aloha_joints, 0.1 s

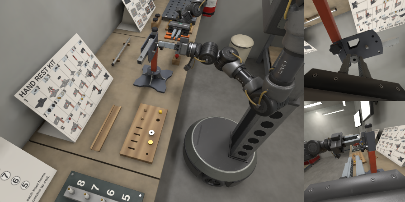R joints 52 33 -104 85 15 37 -126, 468 -10 226, 1 100 0, 100 -1 1, 10. L joints -9 6 -41 115 42 -10 139, 493 126 268, 100 0 -1, 1 86 50, 24. Torso joints 940. Base. Camera 295 856 771, 20 -61 -77, -95 -33 1
[-0.160, 0.097, -0.713, 2.014, 0.729, -0.181, 2.418, 0.22, 0.915, 0.569, -1.808, 1.481, 0.261, 0.651, -2.202, 0.09, 0.940, 0.000, 0.000, 0.000]

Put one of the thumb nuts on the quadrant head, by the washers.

[-0.155, 0.096, -0.711, 2.012, 0.728, -0.184, 2.418, 0.18, 0.915, 0.569, -1.808, 1.481, 0.261, 0.652, -2.202, 0.09, 0.940, 0.000, 0.000, 0.000]
